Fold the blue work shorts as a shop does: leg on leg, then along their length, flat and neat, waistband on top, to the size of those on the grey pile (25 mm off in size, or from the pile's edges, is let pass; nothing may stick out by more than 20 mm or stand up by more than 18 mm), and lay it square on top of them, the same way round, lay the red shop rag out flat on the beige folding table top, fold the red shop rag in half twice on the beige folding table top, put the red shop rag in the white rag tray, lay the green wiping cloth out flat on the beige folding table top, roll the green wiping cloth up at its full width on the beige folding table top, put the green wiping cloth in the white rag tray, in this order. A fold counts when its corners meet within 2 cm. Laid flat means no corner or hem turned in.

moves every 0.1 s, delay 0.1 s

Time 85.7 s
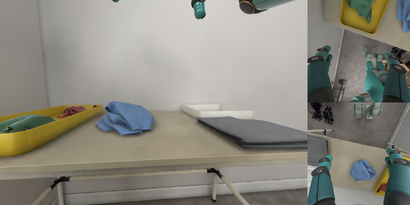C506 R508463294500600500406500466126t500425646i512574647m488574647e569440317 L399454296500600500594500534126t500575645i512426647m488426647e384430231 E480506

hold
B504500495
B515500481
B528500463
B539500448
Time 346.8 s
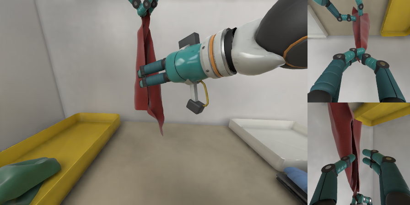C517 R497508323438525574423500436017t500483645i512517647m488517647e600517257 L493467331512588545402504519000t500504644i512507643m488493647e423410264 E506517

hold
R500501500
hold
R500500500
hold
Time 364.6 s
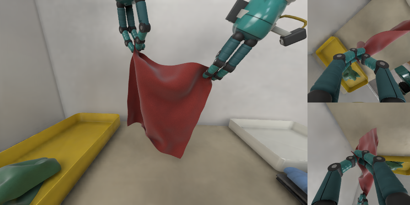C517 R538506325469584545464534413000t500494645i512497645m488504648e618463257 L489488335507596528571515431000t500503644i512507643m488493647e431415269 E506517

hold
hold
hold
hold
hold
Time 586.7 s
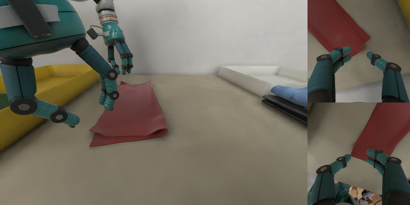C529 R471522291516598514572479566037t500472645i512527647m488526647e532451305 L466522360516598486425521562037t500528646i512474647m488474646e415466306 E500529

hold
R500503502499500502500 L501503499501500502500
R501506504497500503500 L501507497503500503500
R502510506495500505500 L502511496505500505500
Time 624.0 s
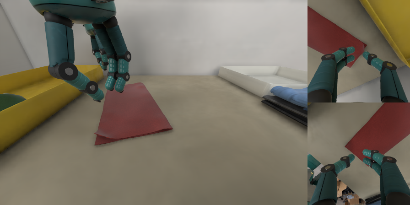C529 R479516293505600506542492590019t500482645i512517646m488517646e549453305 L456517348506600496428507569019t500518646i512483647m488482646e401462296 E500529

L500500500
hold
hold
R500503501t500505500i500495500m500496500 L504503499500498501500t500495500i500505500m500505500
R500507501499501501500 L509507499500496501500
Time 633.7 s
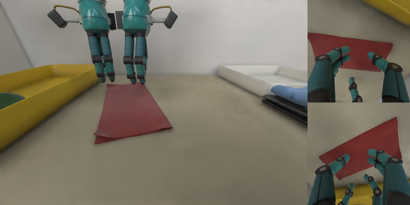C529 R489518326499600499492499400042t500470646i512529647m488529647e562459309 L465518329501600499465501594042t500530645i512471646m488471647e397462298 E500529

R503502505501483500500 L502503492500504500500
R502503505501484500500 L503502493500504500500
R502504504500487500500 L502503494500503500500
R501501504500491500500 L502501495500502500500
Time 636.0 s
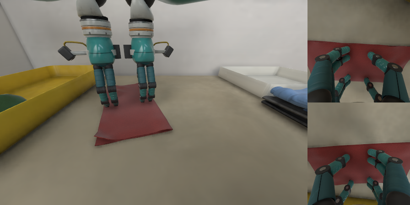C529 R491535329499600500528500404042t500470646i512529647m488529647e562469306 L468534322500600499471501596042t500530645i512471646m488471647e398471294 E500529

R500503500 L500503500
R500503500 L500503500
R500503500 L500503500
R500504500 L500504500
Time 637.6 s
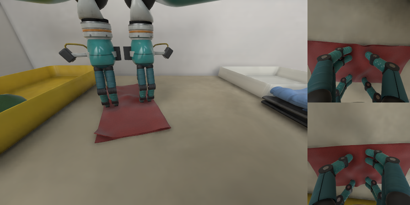C529 R491535328499600499529500404028t500477646i512523646m488522647e562470306 L468535322500600499471501596030t500524645i512476646m488476646e398472294 E500529

R501502501t500505500i500495500m500495500 Lt500495500i500504501
Rt500506500i500495500m500495500 L499503500t500495500i500504500m500505500
R500503501t500506500i500495500m500495500 Lt500495500i500505500m500505500
Rt500506499i500496500m500495500 L499503500t500495500i500505500m500505500
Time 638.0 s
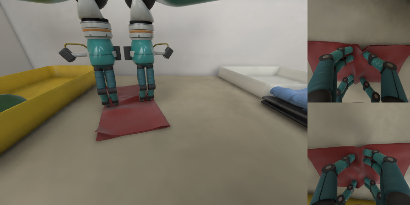C529 R491535329499600500529500404018t500483646i512518646m488518646e562470306 L468535322500600499471501596023t500519646i512479647m488481647e398472294 E500529

Rt500506499i500496500m500495500 Lt500494500i500505500m500505500
Rt500507499i500496500m500495500 Lt500494500i500505500m500505500
Ri500496500m500495500 Lt500494500i500505500m500505500
Rt500506499i500496500m500495500 L499503500t500494499i500505500m500505500
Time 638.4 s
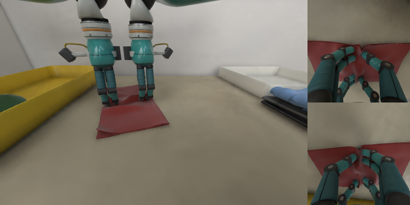C529 R490535329499600500529500404010t500487646i512514646m488514647e562470306 L468535322500600500471501596014t500515646i512481647m488486647e398472294 E500529

Rt500504499i500496500m500495500 Lt500493499i500506500m500505500
Rt500501499i500496500m500495500 L499503500t500493500i500506500m500505500
Ri500496500m500495500 Li500506500m500505500
Ri500496500m500494500 Lt500499499i500506499m500506499
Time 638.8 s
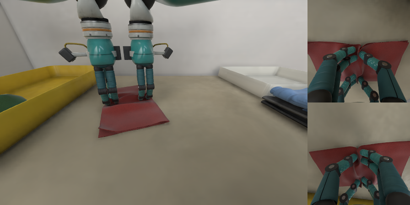C529 R490535329499600500529500404006t500487646i512510646m488511647e562470306 L468535322501600500471501596005t500509646i512485647m488490647e398472294 E500529

Ri500496500 Li500507499m500507499
Ri500496500m500499499 Li500502499m500508499
Ri500496500 Lt500498499m500507499
Ri500496501 L498503501t500495498i500504498m500504498
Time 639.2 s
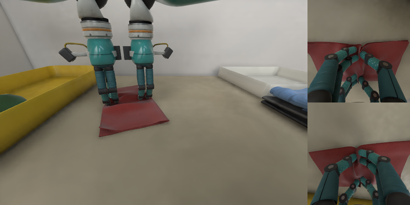C529 R490535328499600500529500404003t500487646i512507646m488508647e562470306 L468535322501600500471501596004t500512646i512487647m488494648e398472294 E500529

Ri500496500 L498503501500500501500t500490496i500508497m500506496
Rt500501500i500496501m500501501 Lt500485494i500511496m500510495
Rt500504498i500499499m500498499 L499502500t500485493i500511496m500511494
Rt500509496i500496497m500494498
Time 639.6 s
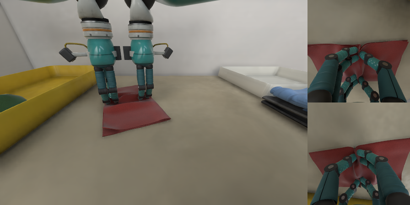C529 R490535329499600500529500404002t500487646i512503647m488509647e562470306 L468535322500600500471500596001t500510646i512490646m488494647e398472294 E500529

Rt500514494i500492496m500490496
Rt500515494i500491496 Lm500512495
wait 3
L500500500
Lt500489495i500506498m500510496
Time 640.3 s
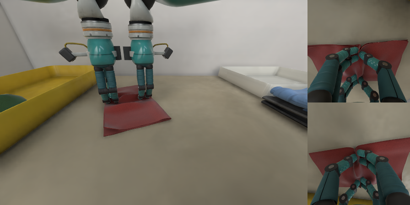C529 R490535329499600500529500404000t500489645i512504646m488507646e562470306 L468535322500600500471500596000t500509645i512491645m488493647e398472294 E500529

L499500500t500496498i500500499m500502498
Lt500504500i500495501m500494500
L499499500t500507500i500494501m500492500
Lt500508500i500494501m500491500
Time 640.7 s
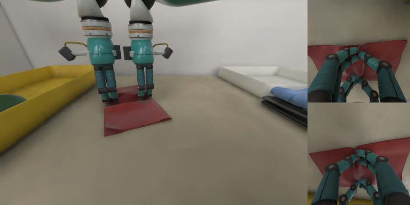C529 R490535329499600500529500404000t500489645i512504646m488507646e562470306 L468535322500600500471500596002t500510645i512490646m488492647e398472294 E500529

Lm500494500
Lt500502500i500498500m500498500
Lt500499500
L500500500t500499500
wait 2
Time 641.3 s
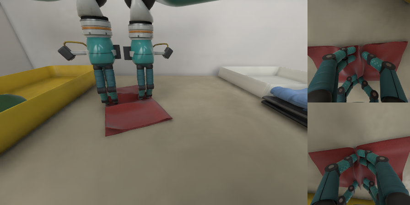C529 R490535329499600500529500404000t500489645i512504646m488507646e562470306 L468534321500600500471500596015t500516645i512485646m488485647e398471294 E500529

L500500499
L501500498
L501499498
L501499497
L500499497501500500500
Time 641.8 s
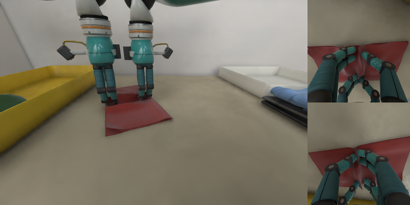C529 R490535329499600500529500404000t500489645i512504646m488507646e562470306 L468534321500600500471500596015t500516645i512485646m488485647e398471294 E500529

hold
L500500499
hold
hold
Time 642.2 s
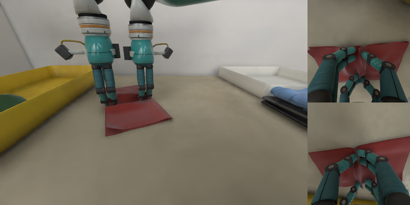C529 R490535329499600500529500404000t500489645i512504646m488507646e562470306 L468534320500600501471499596015t500516645i512485646m488485647e398471294 E500529

hold
L500501500
L500503500
L500504500
L500503500
L500503500
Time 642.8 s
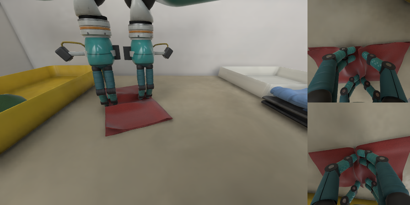C529 R490535329499600500529500404000t500489645i512504646m488507646e562470306 L468535320500600501471499596015t500516645i512485646m488485647e398472294 E500529

L500504500
L500504500
hold
Lt500500501i500500501
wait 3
Lt500501501
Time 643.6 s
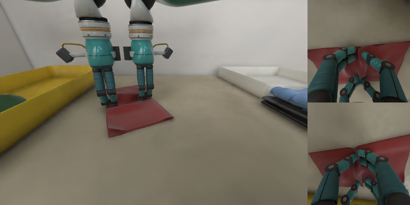C529 R490535329499600500529501404000t500489645i512504646m488507646e562470306 L468535320500600501471499596013t500515646i512485647m488485647e398472294 E500529

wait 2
L500504500
Lt500497500i500504500m500503500
L500503500t500495500i500505500m500505500
Lt500495500i500505500m500505500
Lt500494500i500506500m500506500
Lt500500499i500506500m500506500
Li500506500m500506500
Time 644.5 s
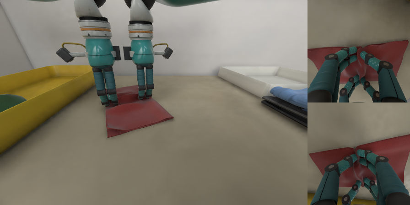C529 R490535329499600500529500404000t500489645i512504646m488507646e562470306 L468535320500600501471499596006t500512646i512489647m488490647e398472294 E500529

L500503500i500507499m500507499
Li500508499m500507499
Lt500499500i500507499m500507499
Lt500497499i500503499m500503499
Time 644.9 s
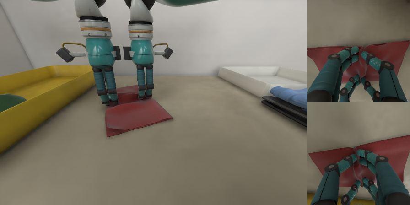C529 R490535329499600500529501404000t500489645i512504646m488507646e562470306 L468535320500600501471499596005t500515646i512493648m488494647e398472294 E500529

Lt500491497i500506497m500506497
Lt500486495i500510495m500510495
L499502500t500484494i500511495m500512495
Lm500511495
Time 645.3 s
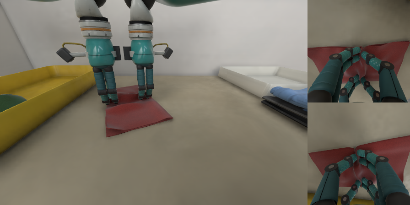C529 R490535329499600500529500404000t500489645i512504646m488507646e562470306 L468535320500600501471499596001t500514646i512496646m488496647e398472294 E500529

L499503499
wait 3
L500501500t500488495i500508496m500508496
L499501500499500500500t500496497i500497498m500498498
L499500500t500507499i500484500m500485500
L499499500499500500500t500512500i500480500m500480500
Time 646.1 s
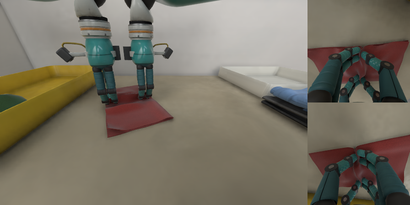C529 R490535329499600500529500404000t500489645i512504646m488507646e562470306 L468535320500600500471500596002t500514645i512494646m488494646e398472294 E500529

L500498500499499500500t500514501i500481501m500480501
L501498500500498500500t500508500i500489500m500489500
L501499499502498500500t500503500i500496500
L502500499502497501500
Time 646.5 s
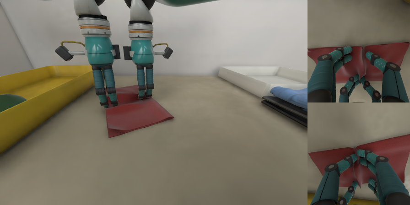C529 R490535329499600500529500404000t500489645i512504646m488507646e562470306 L468534320500600500469500595034t500526645i512475646m488475647e398472294 E500529

L501500498501497501500
L501500499501498500500
hold
hold
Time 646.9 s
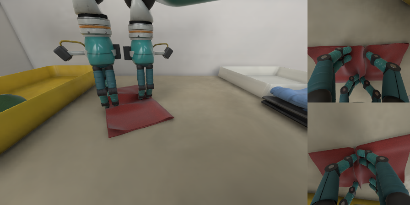C529 R490535329499600500529500404000t500489645i512504646m488507646e562470306 L468534319499600502466498594034t500526645i512475646m488475646e398472294 E500529

L501501501500500499500
L503502501500500498500
L503502501501500498500
L503502501501500498500
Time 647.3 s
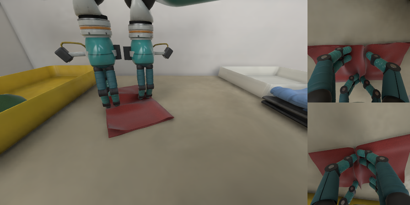C529 R490535329499600500529500404000t500489645i512504646m488507646e562470306 L469535319501600503466498594034t500526645i512475646m488475646e398472294 E500529

hold
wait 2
L500502500
L500503500
L501504501
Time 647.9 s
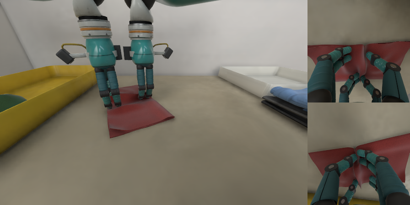C529 R490535329499600500529500404000t500489645i512504646m488507646e562470306 L470535319502600503466498594034t500526645i512475646m488475646e397473294 E500529

L500504501i500500501
Li500499501
hold
L500504500i500499502
L500504500500500500500i500498502
Lt500499501m500500501
hold
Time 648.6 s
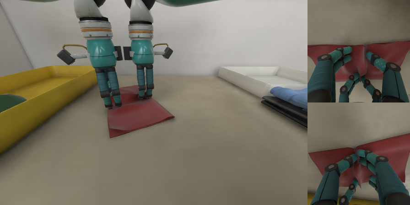C529 R490535329499600500529501404000t500489645i512504646m488507646e562470306 L470535319503600503466498594033t500526645i512477646m488475646e398473294 E500529

Li500497502
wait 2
Lt500493500i500504501m500506500
L499504501t500493499i500505500
L499503501t500493499m500506499
Lt500493499i500505500m500506499
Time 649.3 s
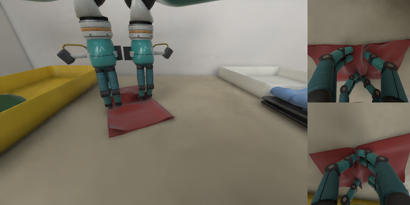C529 R490535329499600500529501404000t500489645i512504646m488507646e562470306 L470535320503600503466498594025t500521646i512479646m488479647e397473294 E500529

Lm500506499
Lt500494500i500504500m500505500
Lt500494500i500505500m500504500
L500504500m500504500
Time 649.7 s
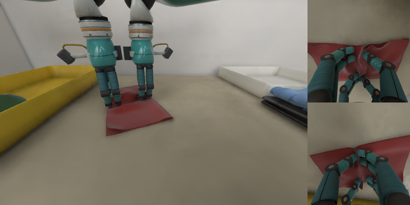C529 R490535329499600500529501404000t500489645i512504646m488507646e562470306 L470535320503600503466498594017t500517646i512481647m488485646e397473294 E500529

Lt500499499i500505500m500505500
Li500501500
L499503499m500505500
L499503500m500505500
Lm500505500
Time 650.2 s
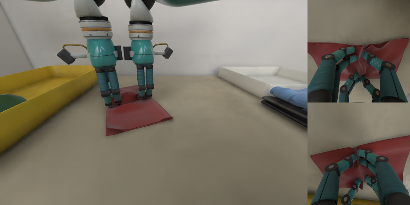C529 R490535329499600500529501404000t500489645i512504646m488507646e562470306 L470535320503600503466498594014t500517646i512483647m488490647e397473294 E500529

L499504500m500505500
Lm500505500
Lm500506499
L499503500t500496499i500501500m500502499
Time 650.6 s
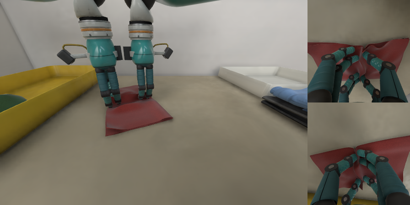C529 R490535329499600500529501404000t500489645i512504646m488507646e562470306 L470535320503600503466498594012t500518646i512483646m488495647e397473294 E500529

Lt500491497i500505499m500505497
Lt500486494i500509497m500508495
L500504500t500486494i500510497m500510495
hold
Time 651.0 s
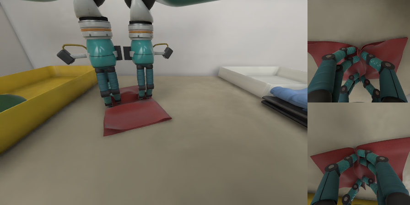C529 R490535329499600500529500404000t500489645i512504646m488507646e562470306 L470535320503600503466498594006t500514645i512485646m488497646e397473294 E500529

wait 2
Lt500486494i500509497m500511495
Lt500480490i500513495m500515492
L499502500t500479490i500514495m500516492
Li500513495
Lm500517492
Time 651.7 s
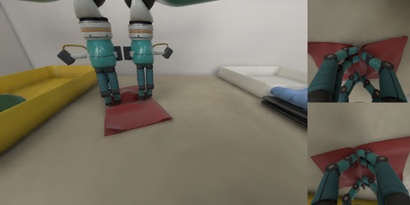C529 R490535329499600500529500404000t500489645i512504646m488507646e562470306 L470535320503600503466498594002t500513644i512490644m488497646e397473294 E500529

Li500511495
L500503500
Lt500479489
hold
L499502500
hold
Lm500517491
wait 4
R501499500 L500499499
R501495500 L500495499
R501489501 L499490500
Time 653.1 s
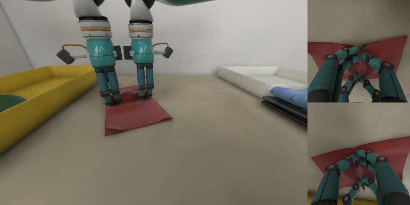C529 R491535329499600500529500404000t500489645i512504646m488507646e562470306 L470535319503600503466498594002t500512644i512490644m488497646e397473294 E500529

R501484501 L499486501i500512495
R500482500 L500484500
R499481500 L500483500
R500481501 L500483500
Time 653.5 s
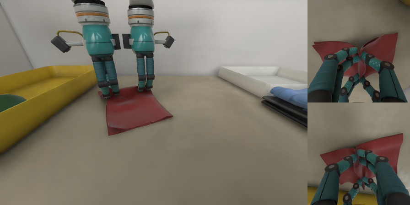C529 R491528329499600500529500404000t500489646i512504646m488507646e562467306 L470528319503600503466498594002t500512644i512490645m488497646e397470294 E500529

R501481501 L500483499
R500481500 L499482500
R501481500 L499482500
R501480500 L499481501499500501500
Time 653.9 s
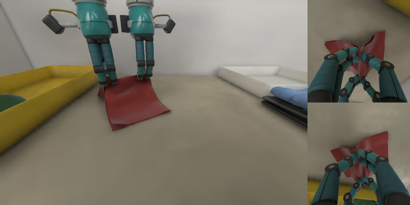C529 R491519329499600500529500404000t500489646i512504646m488507646e562462306 L469520319503600503466498594002t500512644i512490645m488497646e397466294 E500529

R500479500500499499500 L499480500
R500478500e498485499 L500479500498500501500
R500477500499499500500 L500478500
R501478501 L501480500499499501500
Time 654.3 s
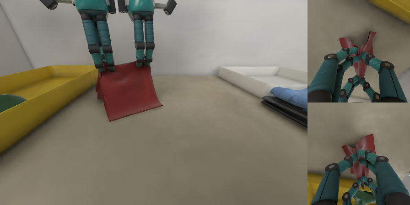C529 R491510329500600500530500405000t500489646i512504646m488507646e562457306 L469511320502600501466499594002t500512644i512490645m488497646e398462294 E500529

R500481501500499500500 L500483500499499502500
R500486500 L500487500
R500490500 L500491501499500501500
R500494503 L499495503
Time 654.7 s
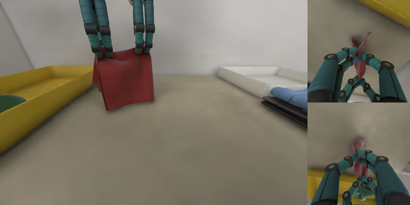C529 R491503329500600500531500405000t500489646i512504646m488507646e561453306 L470504319500600500465500594002t500512644i512490645m488497646e399458295 E500529

R500496506 L500496506
R500497509 L500497510
R500496513 L499497513
R500497517 L499498516
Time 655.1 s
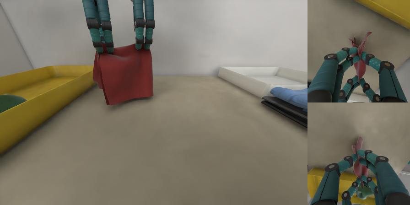C529 R491501332500600500531500405000t500489646i512504646m488507646e560452305 L469502323500600500465500594002t500512644i512490645m488497646e401457296 E500529

R500498521 L499499519
R500499523 L499500523
R500499524 L499500525e510497505
R501500524e486497500 L500500525
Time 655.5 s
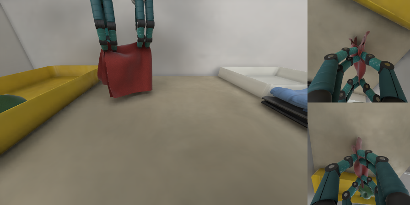C529 R490500341500600499531499405000t500489646i512504646m488507646e556452306 L469502332500600499465500594002t500512644i512490645m488497646e404457297 E500529

R501500523 L500500523500500500500
R500499520 L500500519
R500500515 L499500514
R500499508 L499499508
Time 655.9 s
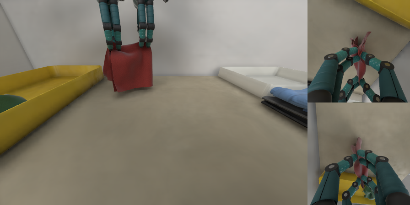C529 R491500350500600499531499405000t500489646i512504646m488507646e549451305 L469502341500600499465501594002t500512644i512490645m488497646e408456299 E500529

R500499502500500500500 L500500502
hold
R500500500
hold
